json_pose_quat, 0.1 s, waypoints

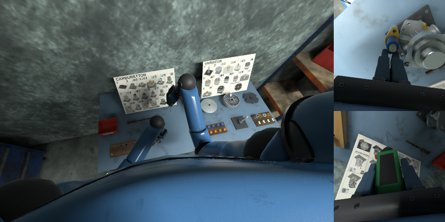R 483 -120 288, 24 21 -95, -65 76 0, 46. L 343 -15 104, 0 -1 -100, 70 72 -1, 8. Base. Camera 93 -13 931, 45 -9 -89, -20 -98 0
{"right": {"position": [0.483, -0.120, 0.288], "rotation": [0.153, -0.342, 0.925, 0.057], "gripper": 0.046}, "left": {"position": [0.343, -0.015, 0.104], "rotation": [0.001, 0.376, 0.926, -0.003], "gripper": 0.008}, "base": [0.000, 0.000, 0.000]}

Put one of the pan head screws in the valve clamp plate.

{"right": {"position": [0.483, -0.120, 0.289], "rotation": [0.154, -0.342, 0.925, 0.057], "gripper": 0.032}, "left": {"position": [0.342, -0.015, 0.103], "rotation": [0.001, 0.376, 0.926, -0.008], "gripper": 0.000}, "base": [0.000, 0.000, 0.001]}
